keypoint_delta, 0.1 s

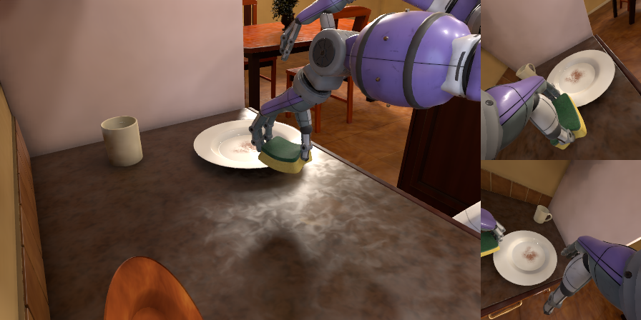R 155 188 836, 0 100 0, -97 0 26, 96, tips 15 -12 123, 21 106 124, 4 106 125, -13 107 122. L 77 317 629, 1 100 -1, 76 -1 -65, 72, tips 15 -3 124, 21 -90 125, 4 -90 125, -13 -87 121. Camera 398, -1 48 88, 100 3 0

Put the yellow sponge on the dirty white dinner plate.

R508500506500500500500500500 L483500551479501507517499498t500492500i500505500m500502500r500502500
